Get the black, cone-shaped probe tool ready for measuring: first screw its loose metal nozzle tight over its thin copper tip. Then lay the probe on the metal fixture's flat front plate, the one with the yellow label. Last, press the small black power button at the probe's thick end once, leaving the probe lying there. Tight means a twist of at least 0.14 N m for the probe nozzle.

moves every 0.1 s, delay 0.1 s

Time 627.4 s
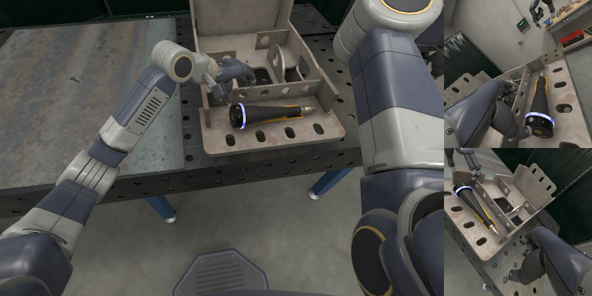C556 R610580354500600500452500588034t515513624i515581625m507543574r490540566l478539559e553534323 L510599363526595518424532444075t515498624i521408625m504408626r488407622l473408608e427598295 E491556

L491501496501508498500
L491500497502507498500e493500498
L492500497502506498500
L492500498501505499500
L494501498500504499500
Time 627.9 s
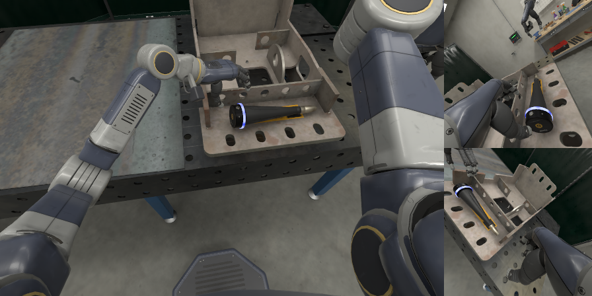C556 R610580354500600500452500588034t515513624i515581625m507543574r490540566l478539559e553534323 L506600362532593517418536456075t515498624i521408625m504408626r488407622l473408608e423599293 E491556

L495501498501503499500
L495502498501503500500
L495501498500502500500
hold
hold
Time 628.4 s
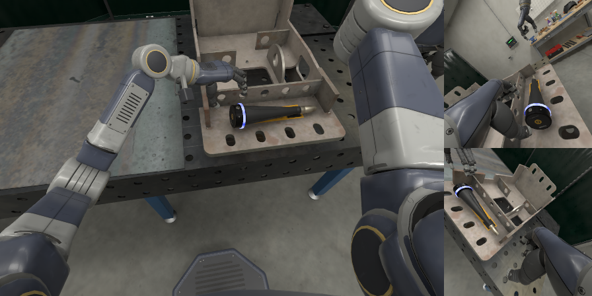C556 R610580354500600500452500588034t515513624i515581625m507543574r490540566l478539559e553534323 L503600361534593515415537462075t515498624i521408625m504408626r488407622l473408608e422600292 E491556

hold
hold
hold
L500499499
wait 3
Lt504498501i500497500m500499500
Lt529482500i501485497m500490500r500497500l499498499
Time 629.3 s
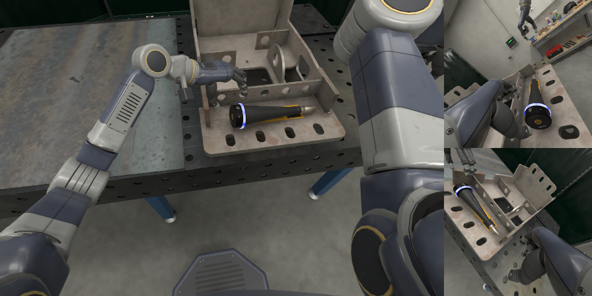C556 R610580354500600500452500588034t515513624i515581625m507543574r490540566l478539559e553534323 L503600361534593515415537462075t515498624i521408625m504408626r488407622l473408608e422600292 E491556

Lt552455488i502471490m500468497r499483497l497496498
Lt552432469i504463481m500455489r497469492l493482490
Lt520422455i504466478m501453478r495456479l489471480
Lt491439460i503478483m501470480r496466480l489472478
Lt479464477i501489490l493485487
